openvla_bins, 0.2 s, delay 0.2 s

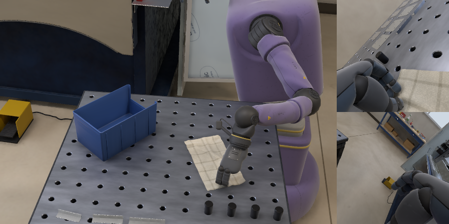R 109 -462 1882, -2 80 61, -98 -12 13, 83, tips 17 -11 104, 26 92 107, 7 92 107. L 170 205 1387, -4 79 62, 39 -56 74, 8, tips 17 -28 105, 26 -52 106, 7 -52 106. Camera 1815, 2 -80 -60

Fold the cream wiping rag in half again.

128 128 128 128 128 128 255 128 128 128 128 128 128 128 128 128 138 103 139 134 124 123 141 128 136 127 128 119 128 128 121 128
